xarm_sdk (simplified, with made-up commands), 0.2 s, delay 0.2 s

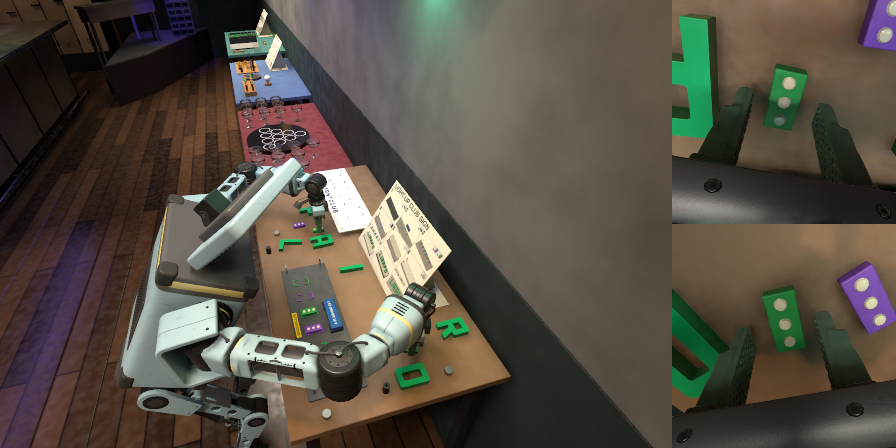R 623 -270 33, 0 -1 -100, 38 92 -1, 46. L 487 379 31, -1 0 -100, 6 100 0, 46. Base. Camera 248 -839 1018, 20 76 -62, 96 -27 -2
right.set_servo_cartesian([622.5, -270.0, 33.0, -179.6, -0.1, 157.4])
right.set_gripper_position(353)
left.set_servo_cartesian([486.9, 378.5, 31.4, -180.0, -0.4, 176.4])
left.set_gripper_position(353)
base.move(0.0, 0.0, 0.0)

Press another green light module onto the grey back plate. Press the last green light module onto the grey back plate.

right.set_servo_cartesian([623.1, -269.3, 16.6, -179.6, 0.0, 157.1])
left.set_servo_cartesian([487.9, 378.2, 15.3, -180.0, -0.4, 176.9])
